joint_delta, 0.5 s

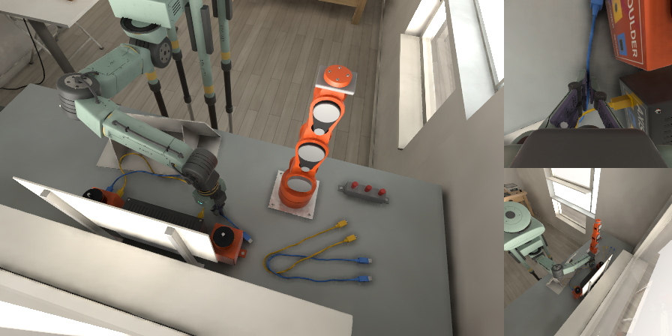R joints 4 107 -101 91 106 -73 11, 656 385 35, 3 11 -99, 95 -30 0, 3. Torso joints 615. Base. Camera 952 566 860, -50 -12 -86, -28 96 3

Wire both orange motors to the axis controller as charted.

R495494510558490505442497 B500500500
